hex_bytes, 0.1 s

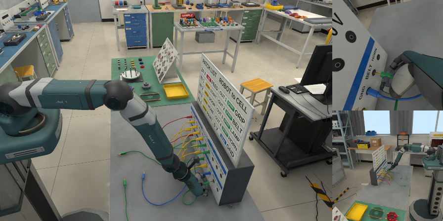R 192 835 594, 64 53 56, 20 59 -78, 2, tips 18 34 107, 19 57 108, 7 45 63. Base. Camera 889, 1 58 81, 100 -1 0

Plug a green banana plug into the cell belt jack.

7F780E81A800800800FFF800800800800800800800800800800800800
